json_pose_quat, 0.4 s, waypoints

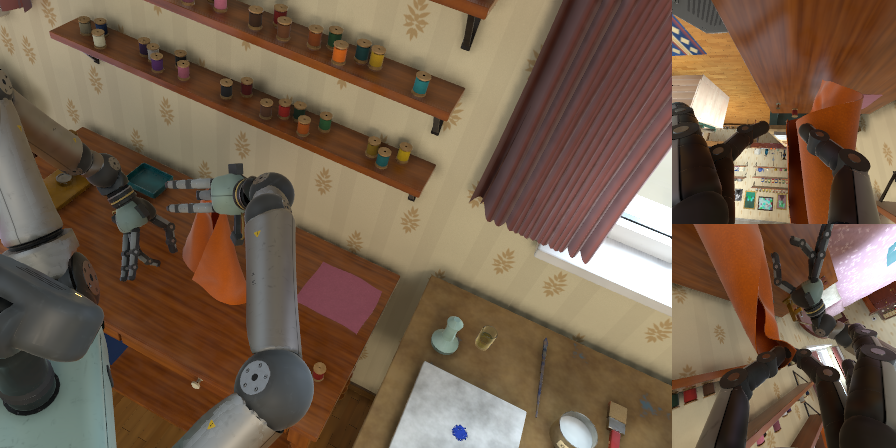R 357 391 1227, -34 71 -61, -94 -22 27, 0, tips 0 -6 145, 23 78 145, 0 6 149, -23 78 145. L 257 452 987, 43 -55 -71, 80 60 2, 34, tips 0 27 145, 23 -100 131, 0 -25 147, -23 -101 131. Camera 225 -409 2016, 33 61 -72, 93 -33 15
{"right": {"position": [0.357, 0.391, 1.227], "rotation": [0.166, -0.665, 0.604, 0.407], "gripper": 0.000, "thumb": [0.000, -0.006, 0.145], "index": [0.023, 0.078, 0.145], "middle": [0.000, 0.006, 0.149], "ring": [-0.023, 0.078, 0.145]}, "left": {"position": [0.257, 0.452, 0.987], "rotation": [0.344, 0.415, 0.826, -0.163], "gripper": 0.034, "thumb": [0.000, 0.027, 0.145], "index": [0.023, -0.100, 0.131], "middle": [0.000, -0.025, 0.147], "ring": [-0.023, -0.101, 0.131]}}

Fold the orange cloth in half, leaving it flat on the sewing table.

{"right": {"thumb": [0.000, 0.006, 0.140], "middle": [0.000, -0.016, 0.138]}, "left": {"position": [0.266, 0.441, 0.985], "index": [0.023, -0.104, 0.128], "ring": [-0.023, -0.103, 0.129]}}
